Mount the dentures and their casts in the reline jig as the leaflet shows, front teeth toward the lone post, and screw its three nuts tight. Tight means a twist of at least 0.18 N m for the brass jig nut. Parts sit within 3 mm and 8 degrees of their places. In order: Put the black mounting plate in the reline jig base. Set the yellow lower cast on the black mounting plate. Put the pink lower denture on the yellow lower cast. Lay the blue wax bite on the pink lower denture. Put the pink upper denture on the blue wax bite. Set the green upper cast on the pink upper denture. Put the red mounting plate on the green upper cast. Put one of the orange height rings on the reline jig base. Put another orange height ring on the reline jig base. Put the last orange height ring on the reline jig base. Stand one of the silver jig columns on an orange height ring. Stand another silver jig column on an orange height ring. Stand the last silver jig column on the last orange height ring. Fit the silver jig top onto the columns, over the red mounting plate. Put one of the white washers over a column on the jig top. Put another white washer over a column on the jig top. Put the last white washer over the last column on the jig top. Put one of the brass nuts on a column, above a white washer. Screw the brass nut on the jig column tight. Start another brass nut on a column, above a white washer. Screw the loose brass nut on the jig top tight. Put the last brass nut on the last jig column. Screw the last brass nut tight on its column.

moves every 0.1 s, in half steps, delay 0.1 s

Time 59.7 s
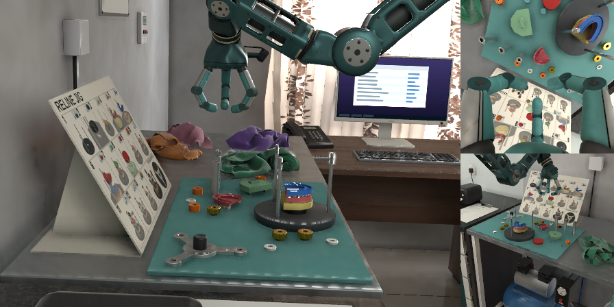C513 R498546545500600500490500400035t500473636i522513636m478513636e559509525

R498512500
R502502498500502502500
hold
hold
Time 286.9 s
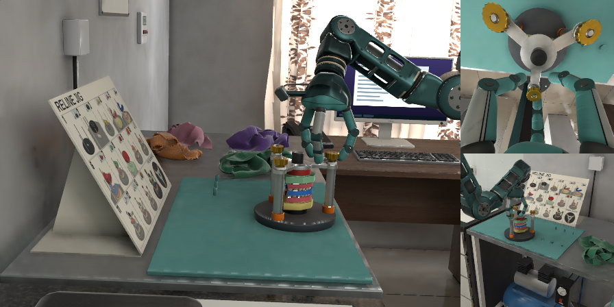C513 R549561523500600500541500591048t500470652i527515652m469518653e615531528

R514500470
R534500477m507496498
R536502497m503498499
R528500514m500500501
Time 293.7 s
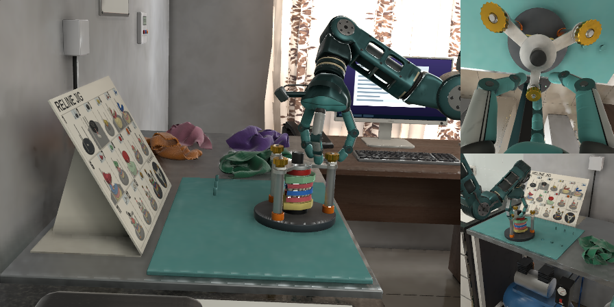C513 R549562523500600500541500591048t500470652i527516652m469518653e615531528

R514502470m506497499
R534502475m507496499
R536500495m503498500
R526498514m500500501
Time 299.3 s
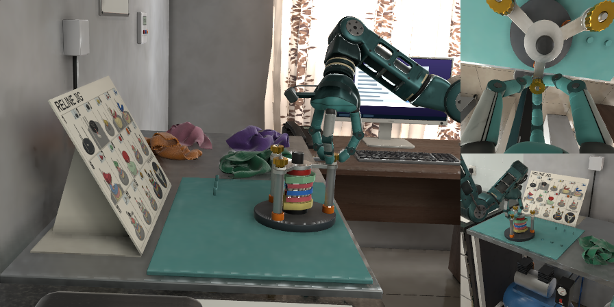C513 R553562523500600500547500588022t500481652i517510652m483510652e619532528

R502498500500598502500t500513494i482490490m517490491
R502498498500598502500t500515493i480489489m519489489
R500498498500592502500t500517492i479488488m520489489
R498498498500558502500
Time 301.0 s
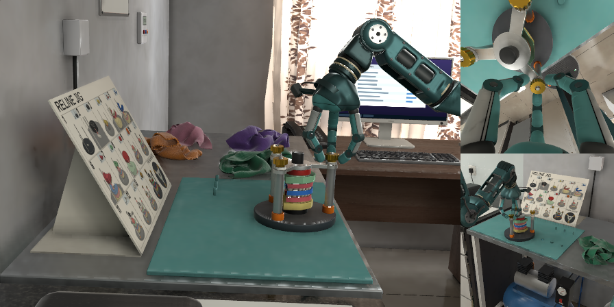C513 R553561523499600500590500543033t500475652i521512652m479512652e627535524

R500500502500420498500
R500500500500424498500
R498500500498452500500
hold
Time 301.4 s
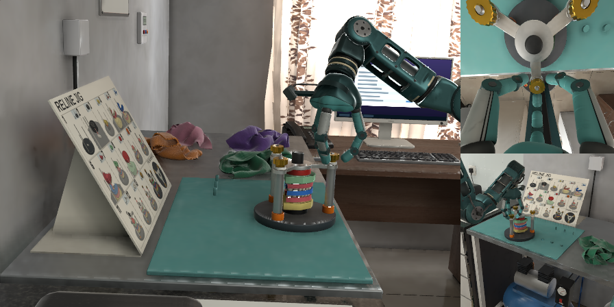C513 R553561523500600501551500586035t500474652i522513653m477513652e621533527

R502500500500498500500
hold
hold
R500500500500502498500t500503500i497498500m502499500
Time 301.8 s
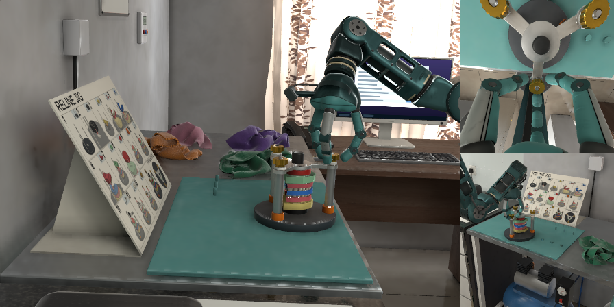C513 R553561523499600500544500590035t500474652i522513653m477513652e620532527

Rt500505500i495497500m506496500
R498500500500502500500m508495500
R500500500t500505500i495497500m504498500
Rt500505500i495497500m499500500
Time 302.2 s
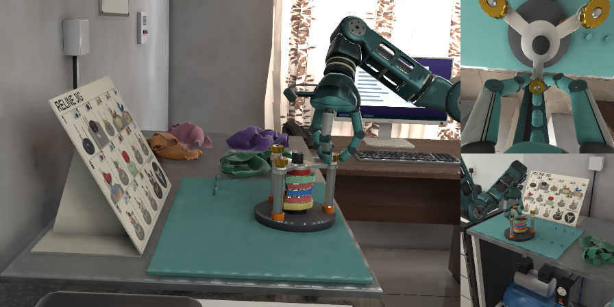C513 R553561523500600500545500589027t500478652i519511653m481511653e620532527

R500500500500506500500t500503500i498499499m502499499
R500502500500534500500t500505498i492495496m510494496
R500502500500564500500t500509495i487493493m515491493
R500500500500578500500t500510494i486492492m517490492
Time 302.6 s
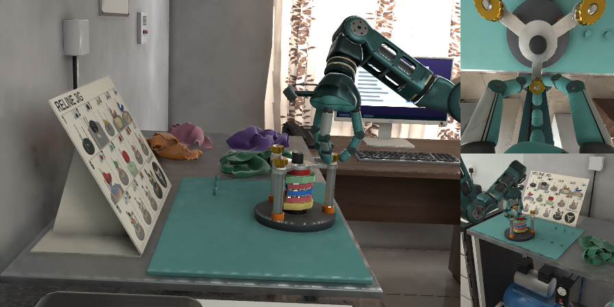C513 R553562523500600500555500584023t500480653i517510653m481511653e621533527

R500500500500580500500t500512494i484491491m517490491
R500500500500580500500t500513494i482490490m518490490
R500500498500574502500t500514493i481489488m521488488
R500498498502548502500t500515493i480489488m522487487
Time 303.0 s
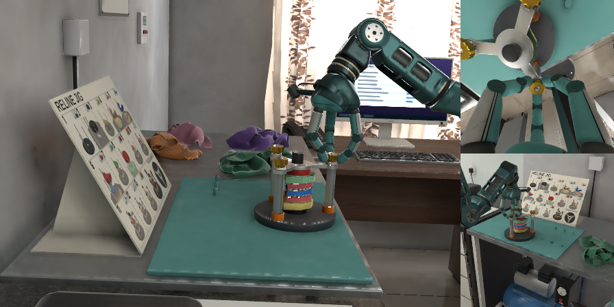C513 R553562523501600500592499540021t500482651i516509652m483510652e627535524

R496498498t500516492
Rm520488488
hold
Rt500513494i485492492m515491492
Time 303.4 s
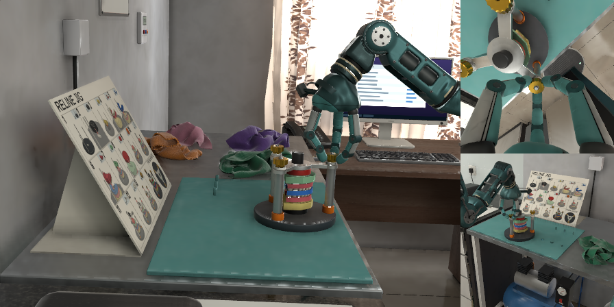C513 R554562523500600501598500520020t500480652i515509651m484509652e629535523

Rt500504499i495497498m505497498
R494498498500504500500t500499500i501500500m499500500
Rt500499500i501501500
R496500500t500498499i501501499m499500499
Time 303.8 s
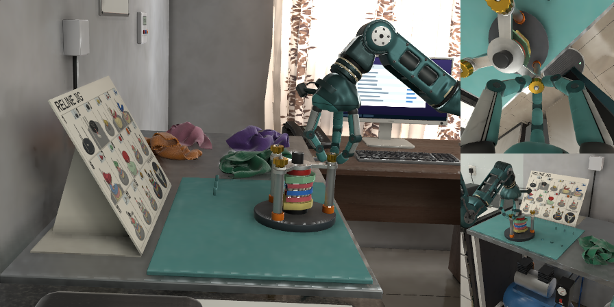C513 R554561523500600500598500520023t500479652i516509652m483510653e629535523

Rt500497500i501501499m499500499
R498496500t500494500i505503499m495503499
R500474500t500489500i512507500m489506499
R502452494500496500500i510506501m489506500
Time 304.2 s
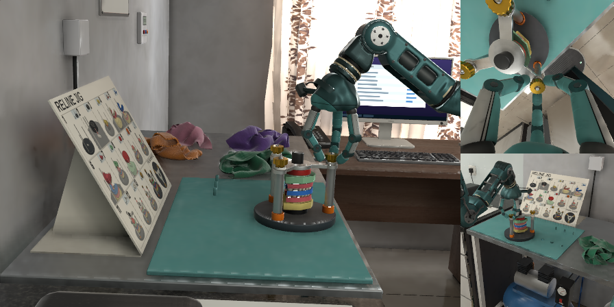C513 R553561523500600500598500519029t500476652i519511651m480512652e628535523

R507450462500480500500t500494500m493504500
R513458428500464500500m498501501
R517466408500454500500
R517472404500450498500
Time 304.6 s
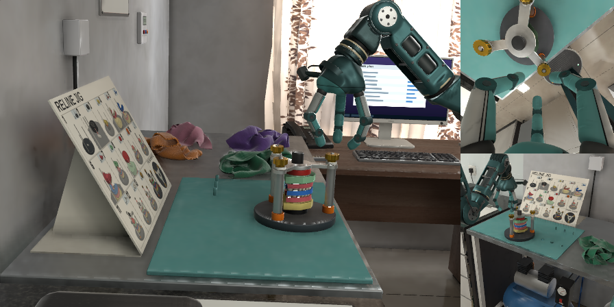C513 R554551515499600500595501532050t500467652i529516652m471517652e624534522

R513476416500456498500
R509480436498466500500
R506488466498482500500
hold
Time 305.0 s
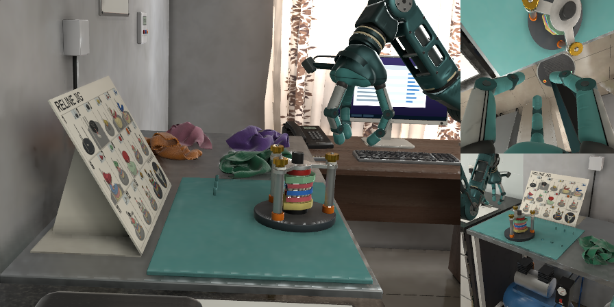C513 R557546497499600501580500560050t500467652i529517652m471517653e620532517

hold
hold
hold
hold
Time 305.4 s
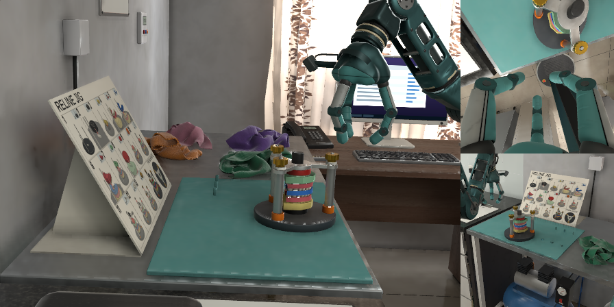C513 R558545496499600500578500562050t500467652i529517652m471517653e620532517

hold
hold
R500500500
hold
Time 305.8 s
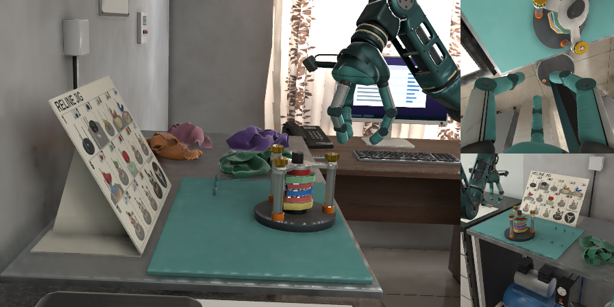C513 R558546496500600500578500562050t500467652i529517652m471517653e620532517

hold
hold
hold
hold
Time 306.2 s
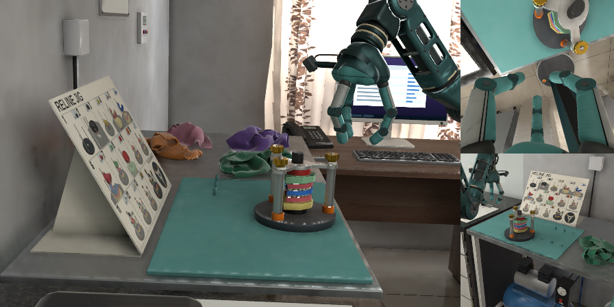C513 R558546496500600500578500562050t500467652i529517652m471517653e620532517

done
